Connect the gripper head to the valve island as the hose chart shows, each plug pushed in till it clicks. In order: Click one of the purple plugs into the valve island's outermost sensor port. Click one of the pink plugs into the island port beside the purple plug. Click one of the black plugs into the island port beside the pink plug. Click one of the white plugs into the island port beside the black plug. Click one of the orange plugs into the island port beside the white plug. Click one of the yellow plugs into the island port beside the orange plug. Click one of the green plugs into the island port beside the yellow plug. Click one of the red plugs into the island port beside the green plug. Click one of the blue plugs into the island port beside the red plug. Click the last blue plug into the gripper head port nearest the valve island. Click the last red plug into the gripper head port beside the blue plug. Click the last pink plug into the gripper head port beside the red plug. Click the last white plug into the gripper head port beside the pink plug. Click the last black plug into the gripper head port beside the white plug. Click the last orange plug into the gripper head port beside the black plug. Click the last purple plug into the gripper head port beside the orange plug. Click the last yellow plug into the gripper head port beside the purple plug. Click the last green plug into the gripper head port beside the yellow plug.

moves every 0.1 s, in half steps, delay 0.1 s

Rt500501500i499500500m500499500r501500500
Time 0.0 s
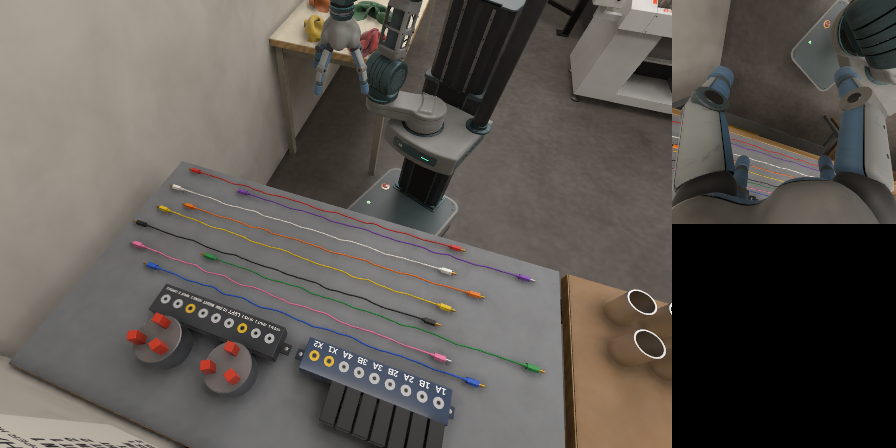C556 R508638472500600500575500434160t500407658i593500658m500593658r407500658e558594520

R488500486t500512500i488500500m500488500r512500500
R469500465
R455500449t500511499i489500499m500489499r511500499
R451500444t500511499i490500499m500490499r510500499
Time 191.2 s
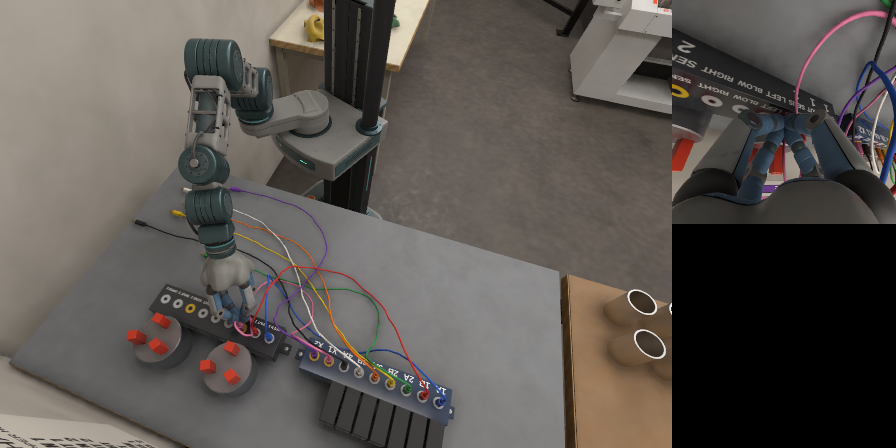C556 R451684312511584447582462457003t500490657i511500658m500512658r488500658e443596410

R497488510t500492500i508500500m500506500r494500500
R497482508496500497500t500502500i497500500m500496500r504500500
R500474500486500496500t500502501i496500501m500496501r504500501
R503476494482500495500t500503500i496500500r505500500
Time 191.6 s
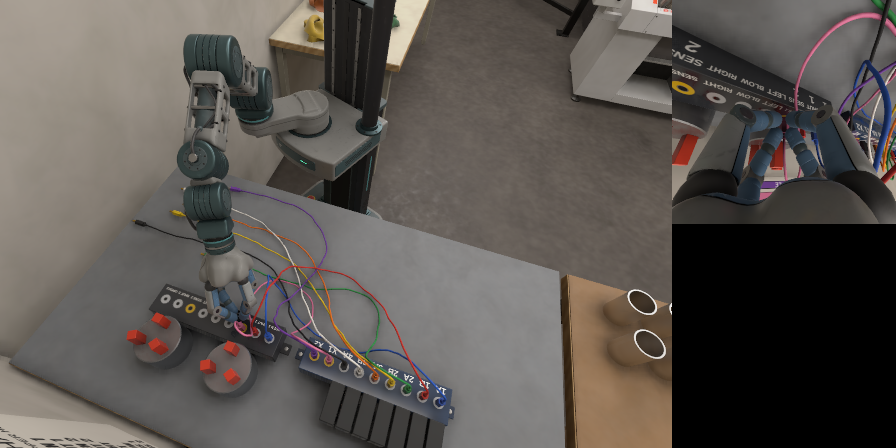C556 R451681313512583445581460458009t500485657i515500658m500513657r486500658e443593413

R503486492t500504500i495500500m500495500r506500500
R501496490i494500499m500494499r507500499
R502500486t500505500i494500499m500494499
R503504490t500506500i494500499
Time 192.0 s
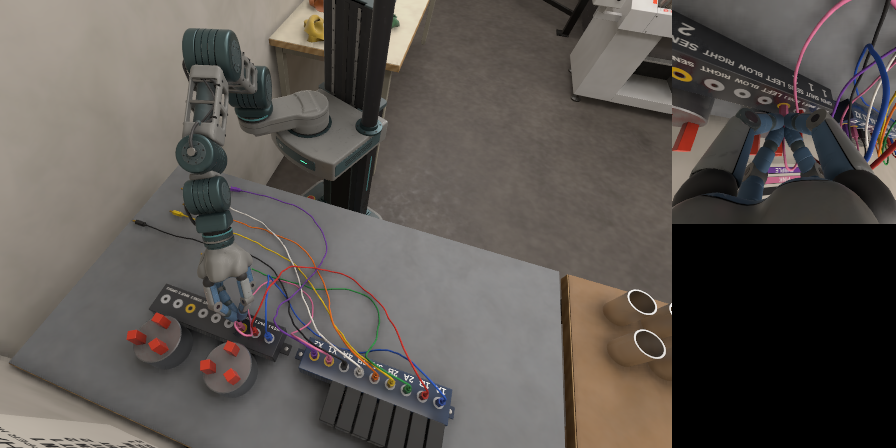C556 R451678311513579440581456460004t500488658i512500659m500511659r489500659e442594413

R503504492t500503498i495500497m500494497r506500497
R501506494t500508495i487500493m500486493r515500493
R501512496t500516490i475500485m500475485r526500485
R500518500t500522487i467500478m500466477r535500477
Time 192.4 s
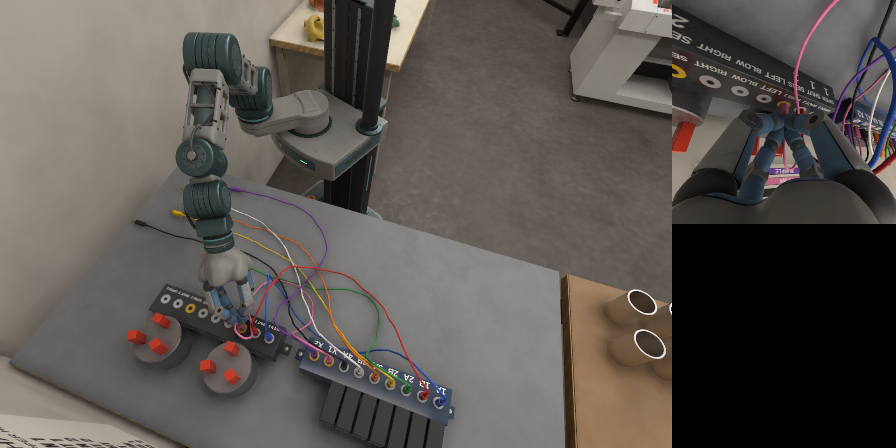C556 R452679309513579440581456460002t500489658i511500659m500511659r490500659e443594412

R500524502t500522487i467500477m500466476r535500476
R499528504t500521487
R499530508
R499528508
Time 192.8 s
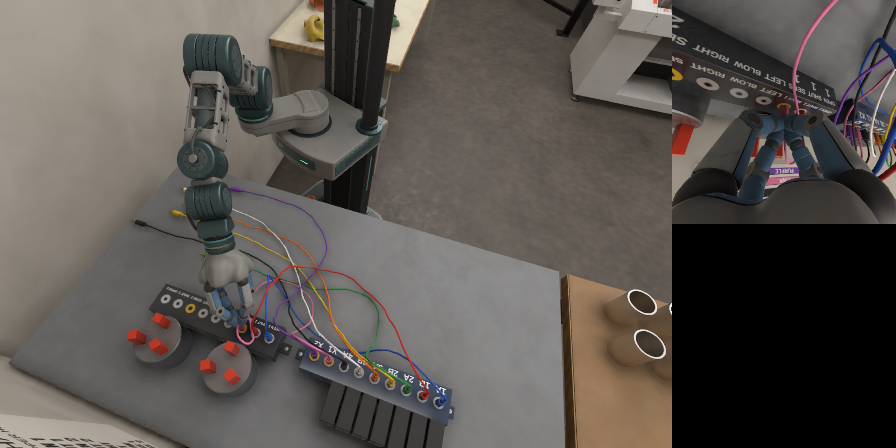C556 R452680309513578438581455461000t500491657i509500658m500510659r491500659e442595412

hold
Rt500517490i472500482m500471481r530500480
Rt500514492i478500486m500477486r524500485
Rt500510495i483500491m500482490r518500490
Rt500507497i488500494m500488494r513500493
R502510498t500507497i488500494
R503502496i488500494
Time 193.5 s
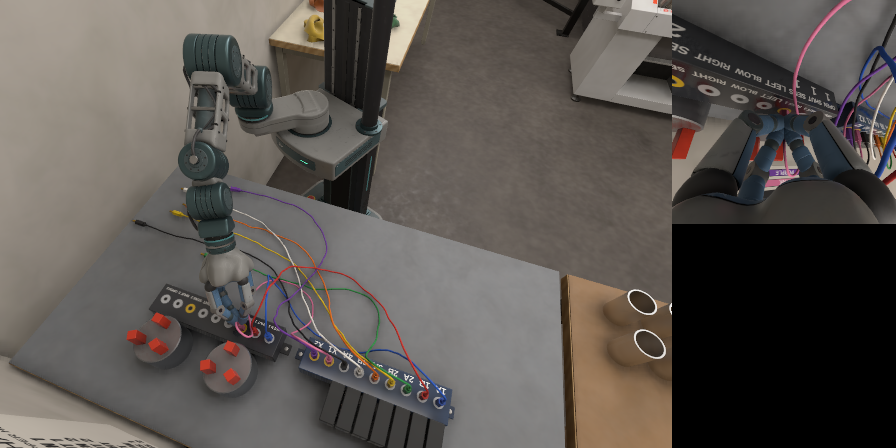C556 R451681310513578439581456461001t500490658i510500659m500510659r490500660e442595412

R503498496t500503497i493500495m500492495r508500495
R500494500t500496498i502500497m500502497r498500497
R499492506t500492499i508500498m500508498r491500498
R496492512t500492500i508500499m500508499r491500498
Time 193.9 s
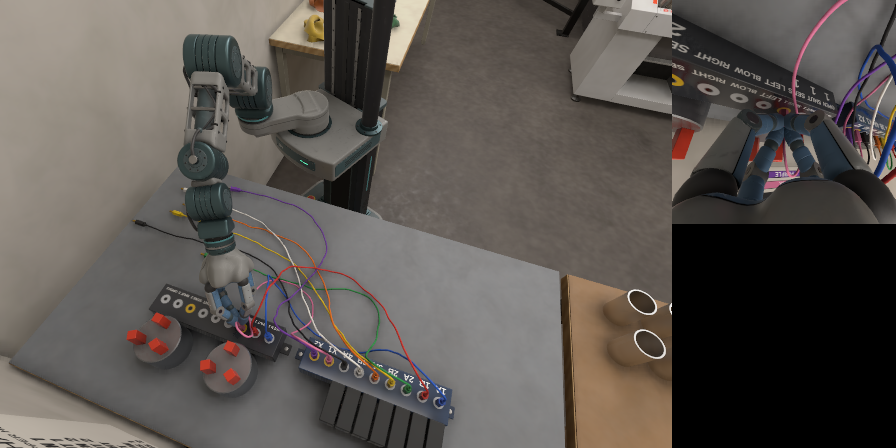C556 R451681310513579440581456460006t500487657i512500658m500512658r488500658e442594413

R498494516t500495501
R498494516r497500500
R499496510
hold
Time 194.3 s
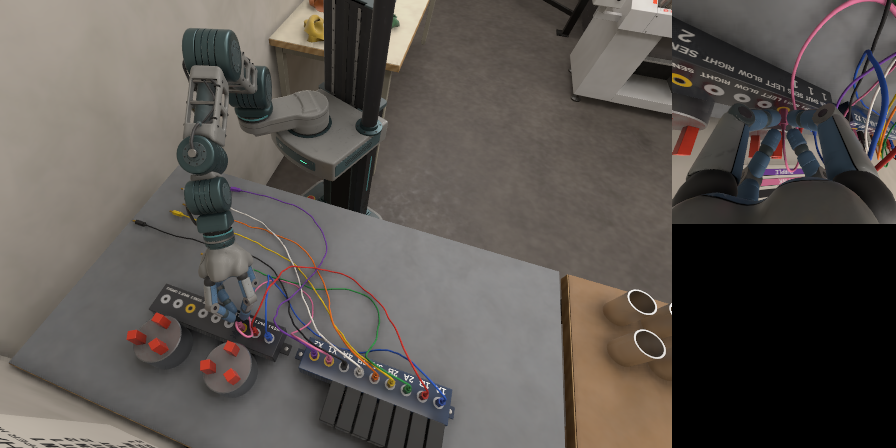C556 R451679313513579440581456461019t500481658i519500657m500519658r481500657e442593415

hold
R497494508
R495486518t500497500i503500500m500503500r497500500
R489470531
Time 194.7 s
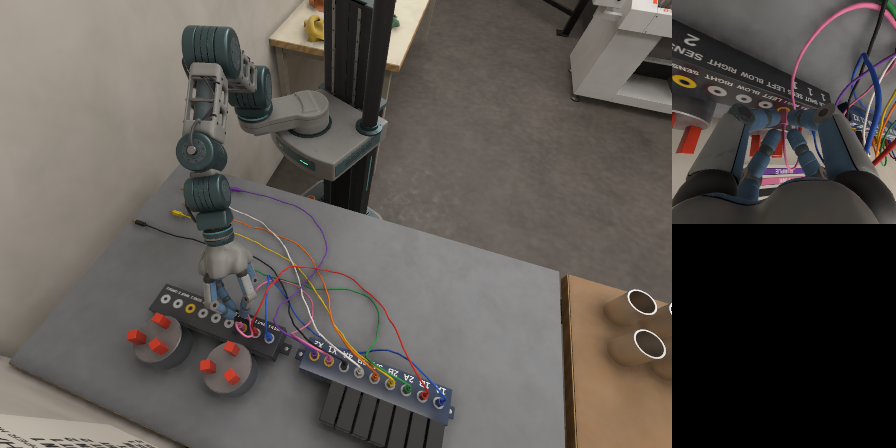C556 R451678314513579440581456460020t500480658i519500657m500519658r480500657e442592416

R485460544
R473454563507494507500
R460456581516488514500i501500500
R450462594523482520500
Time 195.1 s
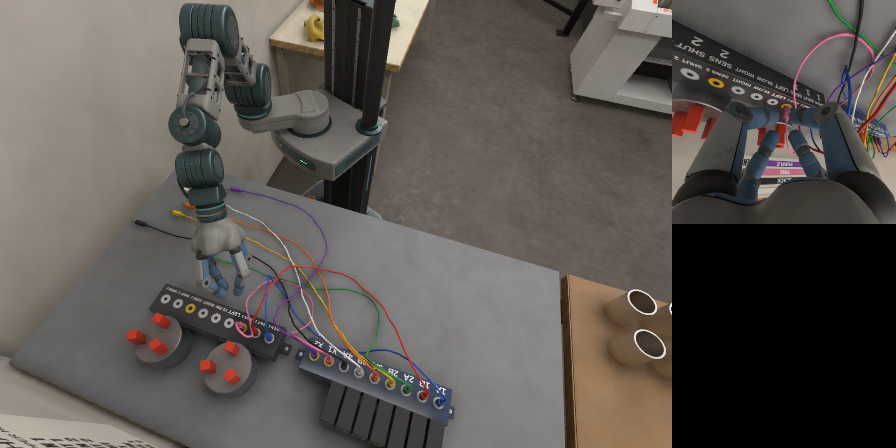C556 R445669328511582444584462462025t500478658i522500657m500522658r478500657e440585429

R445472603529478522500
R438480606534476527500
R438488606536476530500
R438494604536476530500
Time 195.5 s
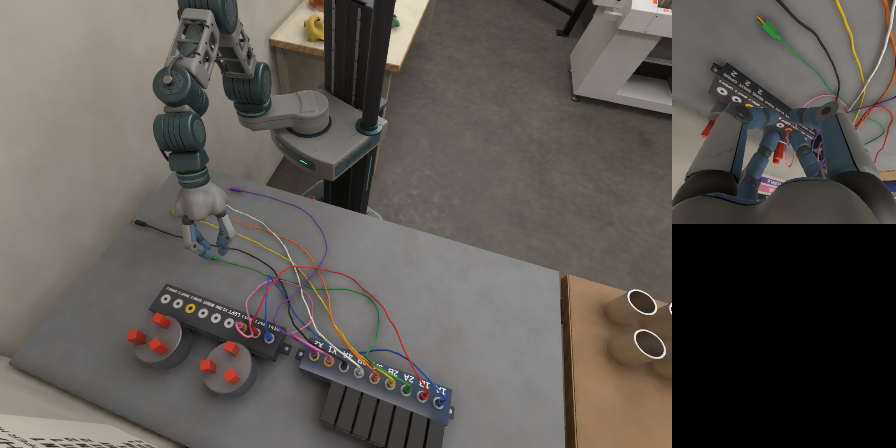C556 R432665350502593464595486471025t500478658i523500657m500522658r477500657e439580441

R438500604538474530500
R434504604538474532500
R436510604538474532500
R436516606540474532500
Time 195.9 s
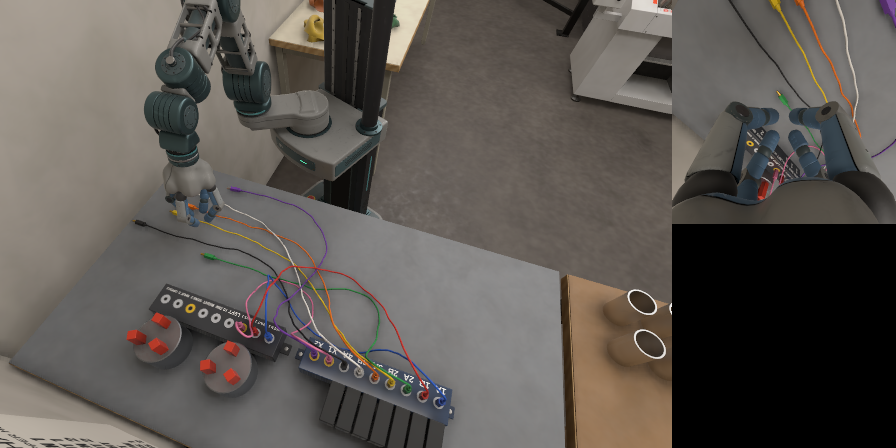C556 R419665372486598488599512489025t500478658i523500657m500522658r477500657e440578447

R436520604540472534500
R437526602541472534500
R437530602541472536500
R437538600541472536500e508508487
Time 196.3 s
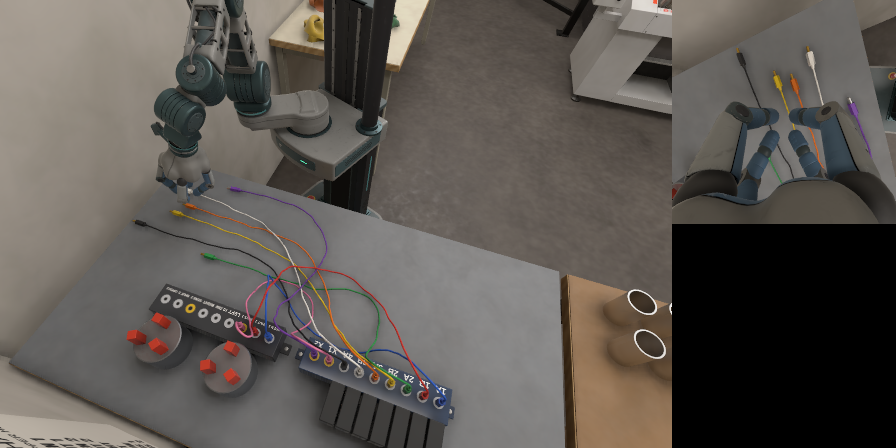C556 R405670395464593509593534515025t500478658i523500657m500522658r477500657e442577448

R440544594541470536500e507518477
R450550582538474534500e511518463
R462552563532478529500
R476546537521486519500
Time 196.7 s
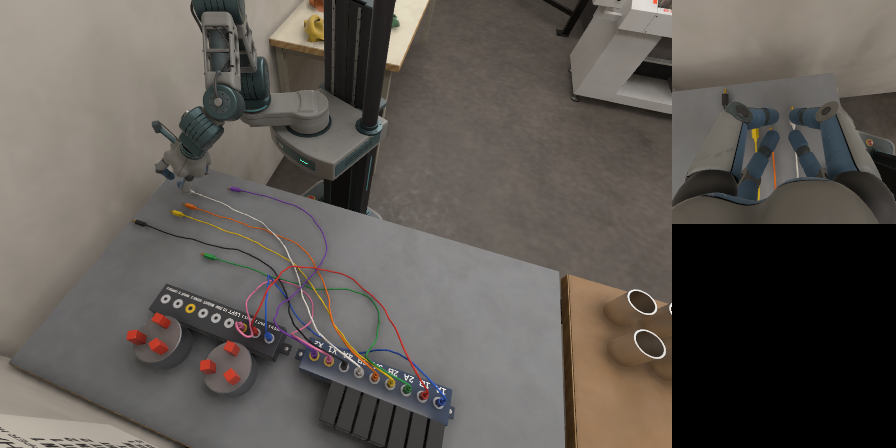C556 R395679411444580522580545540025t500478658i523500657m500522658r477500657e443579445

R487538518511492510500
R497522508
R500508502
hold
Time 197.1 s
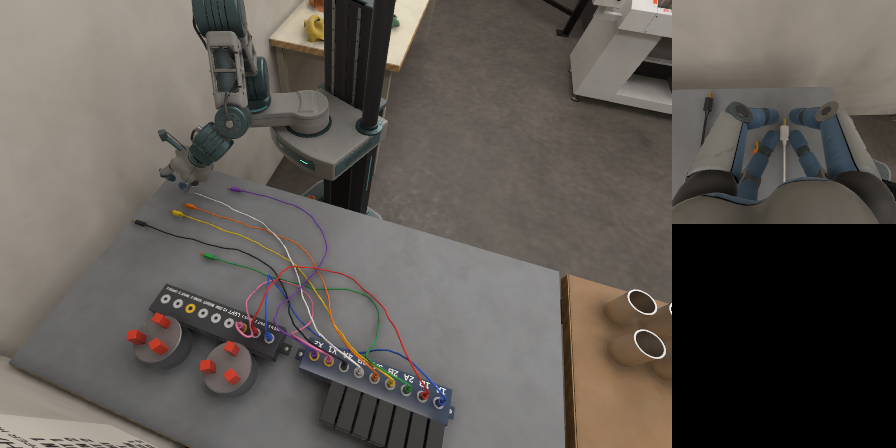C556 R392685415438574524575547547025t500478658i523500657m500522658r477500657e444583438

hold
R500516500
R502534500500502500500
R502542500
R502542498
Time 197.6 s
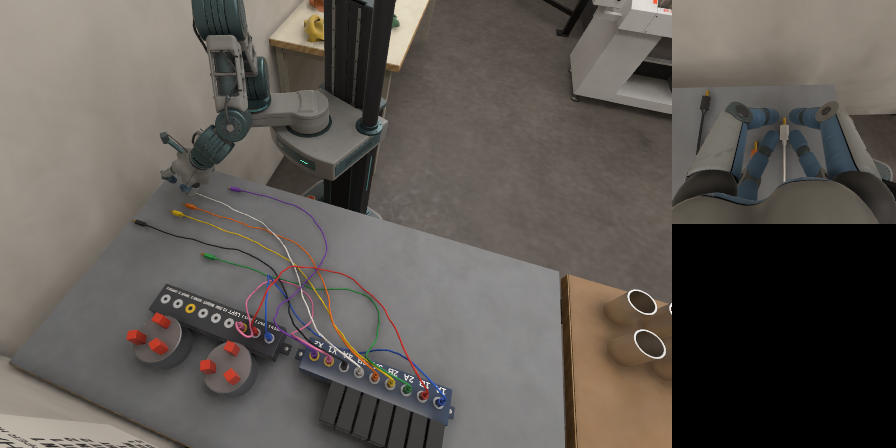C556 R392689415438574525575547547025t500478658i523500657m500522658r477500657e444585434

R500534500498500500500
R500524500
R500512502
hold
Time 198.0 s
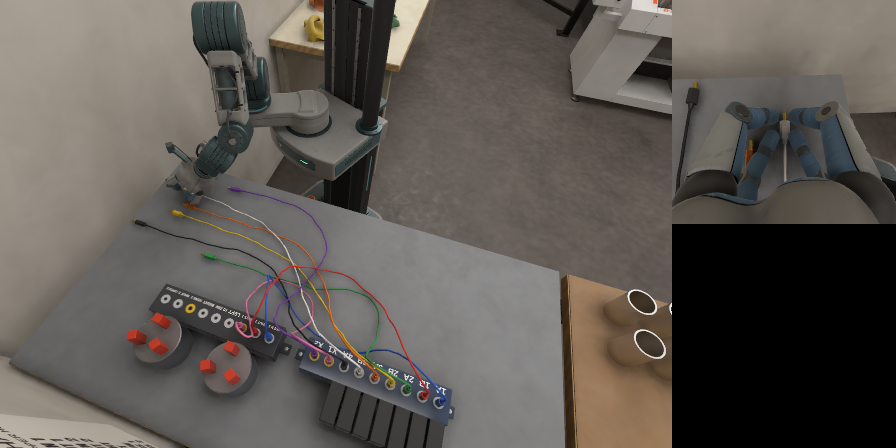C556 R392696415438574524575547546025t500478658i523500657m500522658r477500657e444588430

hold
Rt500506500i495500500m500494500r505500500
hold
Rt500506500i495500500m500494500r505500500
